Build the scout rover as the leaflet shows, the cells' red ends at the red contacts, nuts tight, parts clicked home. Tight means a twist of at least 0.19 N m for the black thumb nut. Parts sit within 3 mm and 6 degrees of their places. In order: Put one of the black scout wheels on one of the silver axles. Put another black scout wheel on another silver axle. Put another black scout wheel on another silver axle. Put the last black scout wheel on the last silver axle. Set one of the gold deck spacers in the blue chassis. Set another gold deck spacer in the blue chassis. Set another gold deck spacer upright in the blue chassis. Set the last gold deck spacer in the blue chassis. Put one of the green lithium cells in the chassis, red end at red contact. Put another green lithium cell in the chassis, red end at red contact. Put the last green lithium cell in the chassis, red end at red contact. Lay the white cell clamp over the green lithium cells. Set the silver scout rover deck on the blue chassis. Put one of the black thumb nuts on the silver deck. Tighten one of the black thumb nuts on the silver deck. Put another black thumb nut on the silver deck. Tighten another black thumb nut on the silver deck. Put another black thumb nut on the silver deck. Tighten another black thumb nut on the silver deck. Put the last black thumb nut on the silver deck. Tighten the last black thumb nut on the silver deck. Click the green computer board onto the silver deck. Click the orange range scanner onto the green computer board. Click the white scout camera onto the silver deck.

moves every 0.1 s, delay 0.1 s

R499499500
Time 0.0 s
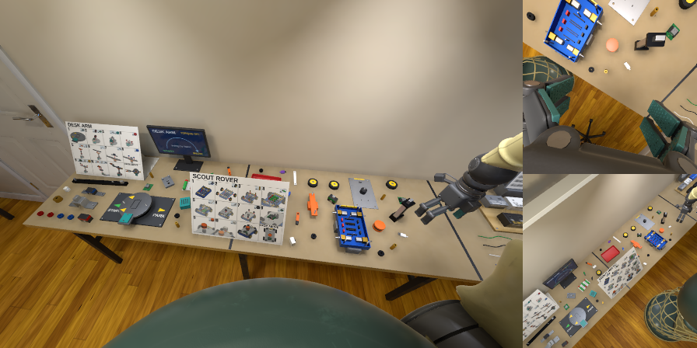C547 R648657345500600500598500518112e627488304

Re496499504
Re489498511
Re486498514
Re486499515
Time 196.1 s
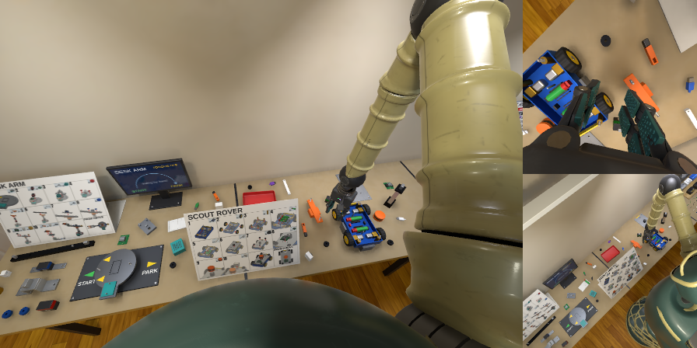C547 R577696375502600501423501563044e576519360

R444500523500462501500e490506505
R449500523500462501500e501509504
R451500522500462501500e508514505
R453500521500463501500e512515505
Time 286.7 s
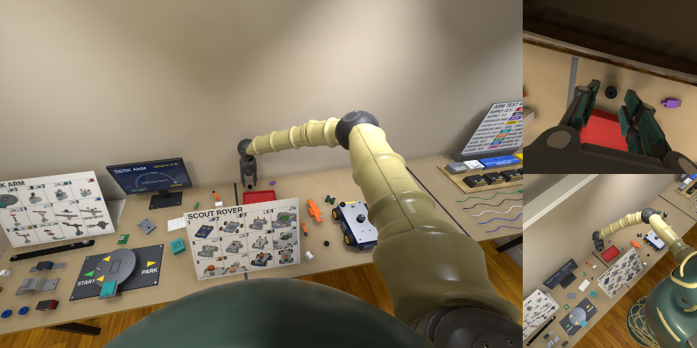C547 R482715431500600500599500513038e567592375

R500517500
R500513500
R499507500
R500503500
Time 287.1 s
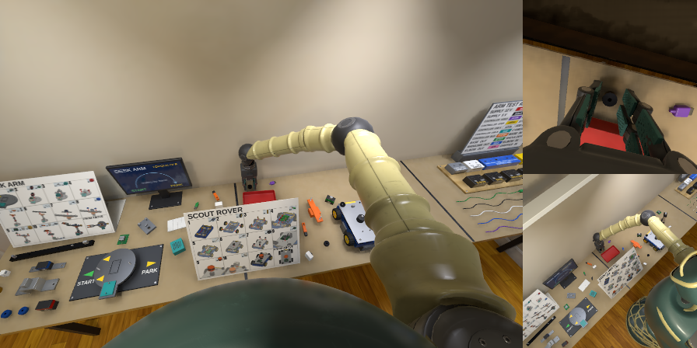C547 R483721431500600500599500513038e565597374

hold
hold
R500500500500500500462
hold
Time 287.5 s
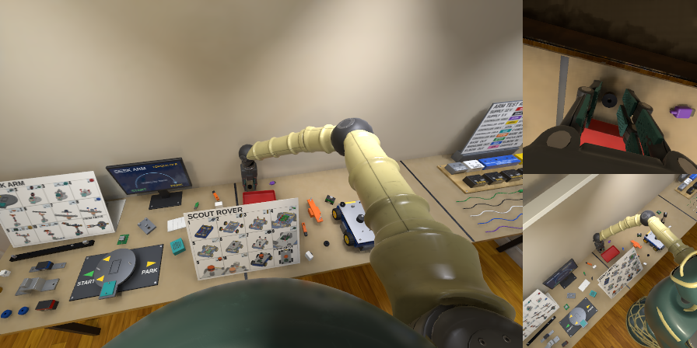C547 R483722431500600500599500513038e565598374

hold
hold
hold
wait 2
R500496499
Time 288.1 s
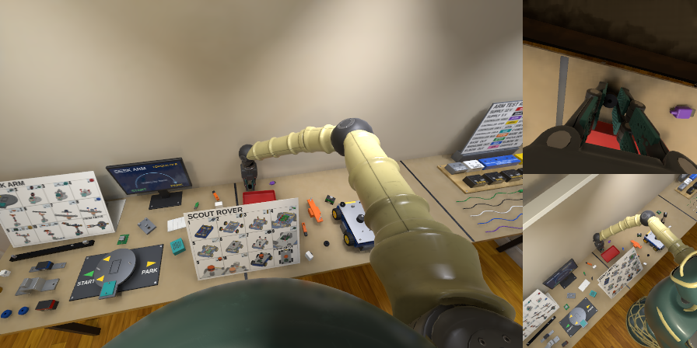C547 R483722431500600500599500513021e565598374

R500491499
R500483500
R500479500
R500485500
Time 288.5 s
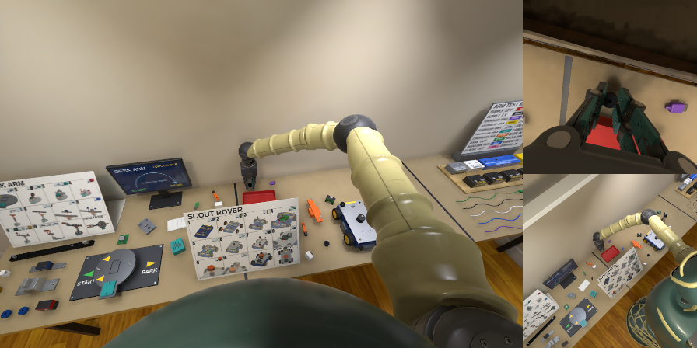C547 R483717431500600500599500513021e567595374

hold
hold
hold
R505492498500499500500
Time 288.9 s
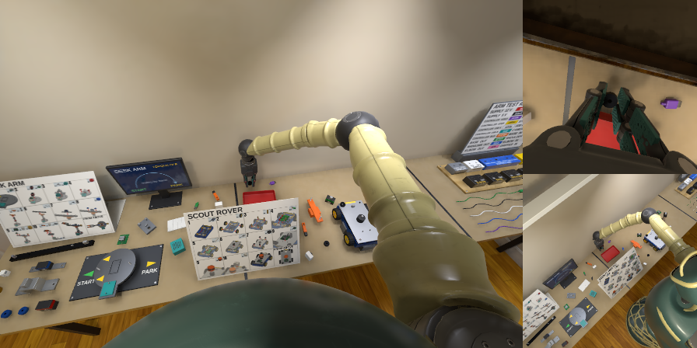C547 R483715431500600500599500513021e568593374

R513482495
R524472492500498500500
R533467487500496500500
R538462486500495500500
